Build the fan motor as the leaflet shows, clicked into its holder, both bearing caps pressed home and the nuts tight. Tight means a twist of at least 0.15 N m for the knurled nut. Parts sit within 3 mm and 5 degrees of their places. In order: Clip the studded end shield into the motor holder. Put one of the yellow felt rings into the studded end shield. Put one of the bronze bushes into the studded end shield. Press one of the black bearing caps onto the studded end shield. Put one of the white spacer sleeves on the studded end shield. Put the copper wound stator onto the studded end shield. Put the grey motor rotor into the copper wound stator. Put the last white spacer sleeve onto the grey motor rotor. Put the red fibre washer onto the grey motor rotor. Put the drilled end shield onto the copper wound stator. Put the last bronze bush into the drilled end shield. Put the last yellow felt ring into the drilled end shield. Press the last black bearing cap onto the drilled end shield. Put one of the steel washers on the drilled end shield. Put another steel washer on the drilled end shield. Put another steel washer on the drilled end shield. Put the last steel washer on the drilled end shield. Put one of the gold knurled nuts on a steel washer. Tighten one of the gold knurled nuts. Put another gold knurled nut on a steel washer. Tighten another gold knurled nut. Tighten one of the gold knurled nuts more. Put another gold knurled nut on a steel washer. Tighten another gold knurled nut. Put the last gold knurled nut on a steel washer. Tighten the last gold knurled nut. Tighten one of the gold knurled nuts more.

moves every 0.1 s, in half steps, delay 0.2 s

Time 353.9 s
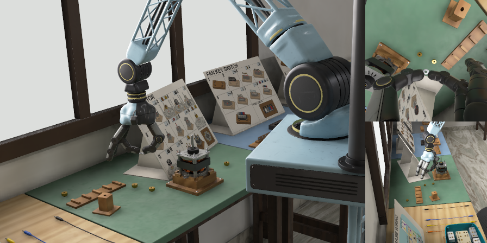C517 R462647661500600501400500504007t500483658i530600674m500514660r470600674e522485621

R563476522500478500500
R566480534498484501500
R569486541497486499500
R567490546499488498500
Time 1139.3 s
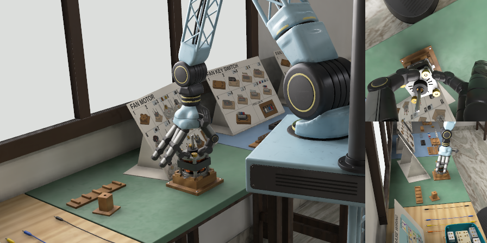C517 R502653657500600500407500463025t500475658i530616664m500523660r470624657e537479623

hold
Rt500503500i500509492m500497500
Rt500505500i500509492m500495500
R500502500m500495500
Rt500504500m500495500
Rt500503500m500495500
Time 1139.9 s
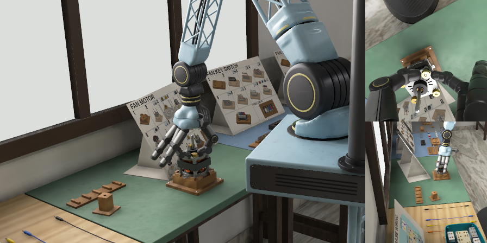C517 R502653657500600500407500463018t500478658i530620661m500519660r470625657e537479623

Rt500503500m500495500
Rt500504500m500494500
Rt500505499m500494499
Rm500493499
Rt500505499m500493499
hold
Rm500496499
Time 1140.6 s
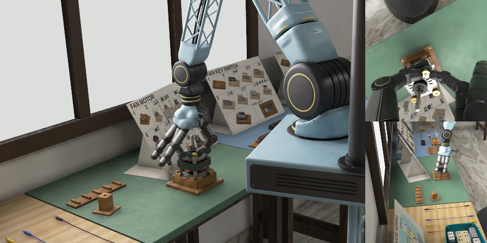C517 R501653658500600500407500463012t500481658i530620661m500516662r470625657e537479623

R503508492500508500500t500505499m500498498
R502508490500532500500
R502508490500542500500
R500506489500526500500t500505500m500498499
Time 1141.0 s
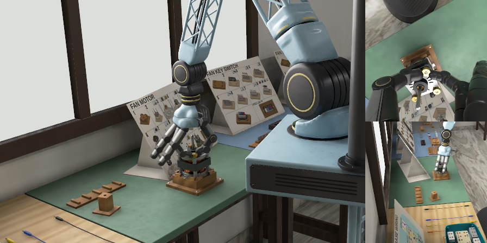C517 R501653658500600500405500469011t500482658i530620661m500516661r470625657e536479622

Rt500503498i500504497m500494497r500499501
Rt500506496i500500499m500488494r500495504
Rt500510494i500496504m500482491r500493506
Ri500492506r500492506
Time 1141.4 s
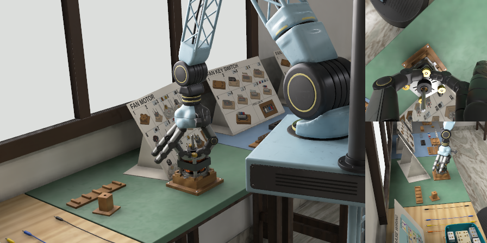C517 R501653658499600500401499485011t500482658i530622660m500516660r470624658e535479622

Ri500492506r500493506
Rt500505498i500496502m500491495r500496503
R501502484502500499500t500498501i500504497m500501500r500503498
R501500482t500491503i500511492m500510503r500505496
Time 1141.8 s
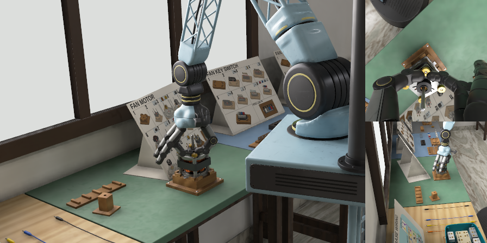C517 R501653659500600499401500485001t500485655i530613666m500510657r470616665e535479623

Rt500490503m500513503
R501500482i500506495m500510502r500505496
R500500491r500505495
R500500500502484499500
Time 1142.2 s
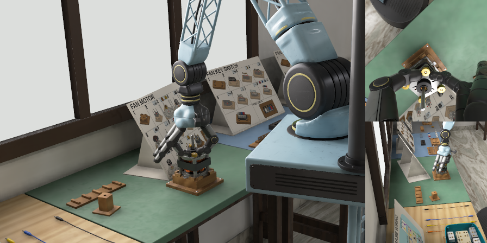C517 R501653657500600499401500485021t500476657i530623658m500520659r470620661e535479621

R501500502500460500500r500504496
R501500502500460500500r500503497
Rr500503497
R499500498500496500500
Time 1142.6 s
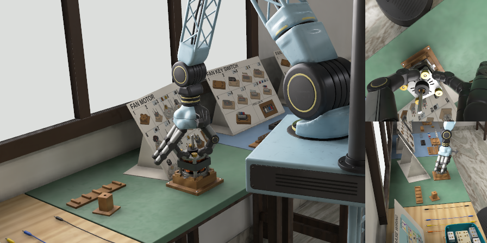C517 R501653657500600500405500467025t500475658i530624658m500523660r470620661e536479623

Rr500503497
Rr500506494
hold
hold
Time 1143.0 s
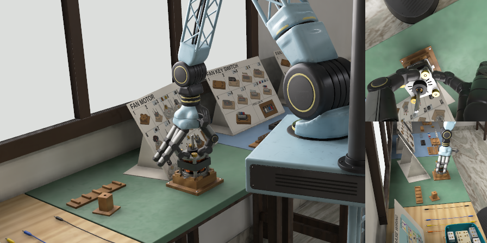C517 R502653657500600500407500463026t500474658i530624658m500523660r470618663e537479623

R500492500t500499500m500501500
R500482500
R500472500
R500464500
R501458497
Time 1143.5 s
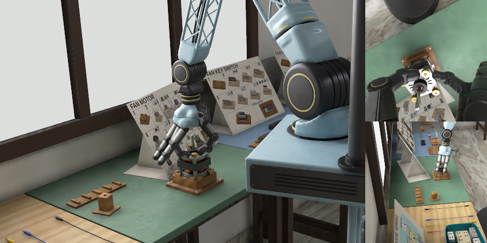C517 R501651657500600500407500463027t500474658i530624658m500524660r470619662e538477621

R501458493
R501474493
R501492497
hold
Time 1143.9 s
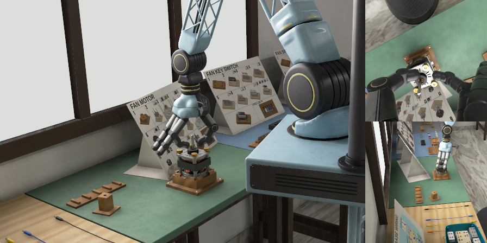C517 R502642656500600500407500463027t500474658i530624658m500524660r470619662e543472615

hold
R505488491t500498500m500502500
R510474482t500495500m500505500
R515460471t500492500m500508500
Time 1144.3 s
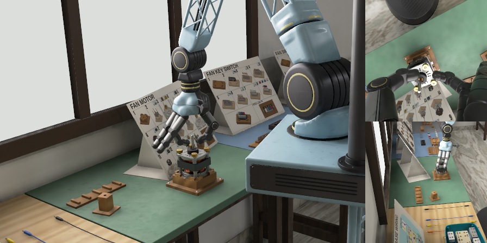C517 R502642655500600500407500463027t500474658i530624658m500524660r470619662e543472615

R519454460t500490503m500510503
R523454454t500488508m500511508
R526454451t500488512m500509511
R528456450t500488515m500511514
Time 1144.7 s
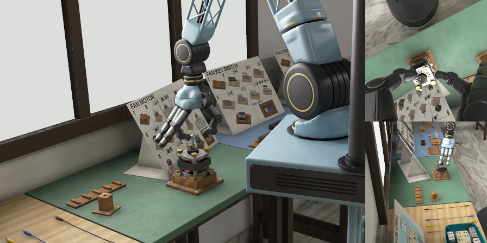C517 R505633649500600501407500463045t500465659i530624658m500534662r470619662e550465604

R528460450t500489511m500510510
R521468460t500492506m500508506
R514478472
R507490486
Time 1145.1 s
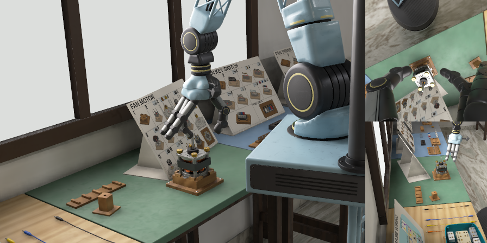C517 R511624638500600501407500463075t500450675i530624658m500548677r470619662e558458591

hold
R500500500
hold
hold
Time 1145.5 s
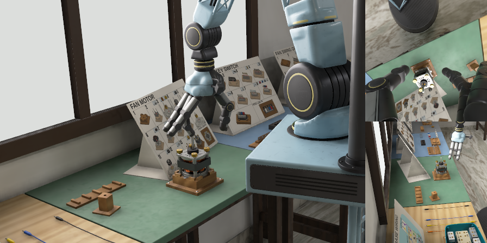C517 R512622635500600500407500463081t500447676i530624658m500551679r470619662e559458589

hold
hold
hold
hold
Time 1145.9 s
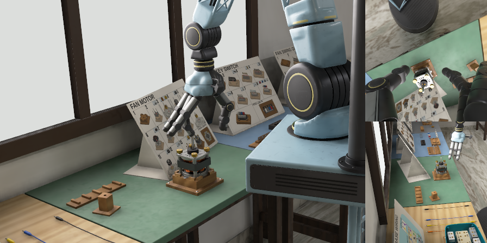C517 R512622635500600500407500463081t500447676i530624658m500551679r470619662e559458589

hold
hold
hold
hold
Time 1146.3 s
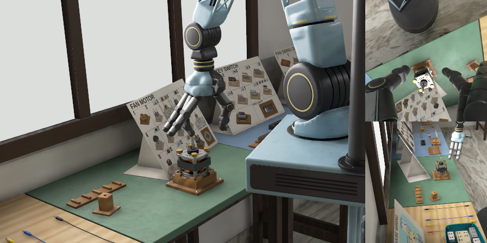C517 R512622635500600500407500463081t500447676i530624658m500551679r470619662e559458589

done
